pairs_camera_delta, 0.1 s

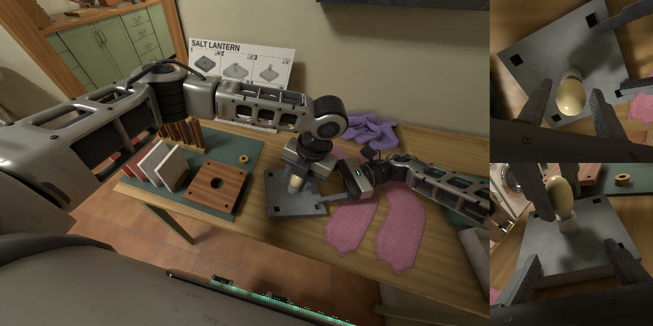R 215 69 486, -92 28 28, -5 -79 62, 80. L 144 49 453, 0 62 79, 81 47 -37, 48. Base. Head 14 52. Camera 469, 0 -62 -79

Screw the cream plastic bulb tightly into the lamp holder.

R: position x=+1 y=+4 z=+3 rotation rx=+0.0 ry=+0.5 rz=-0.4 | L: position x=+1 y=+0 z=+1 rotation rx=+0.1 ry=-13.9 rz=-17.7 | base forward=+0 left=+0 turn_left=+0.0
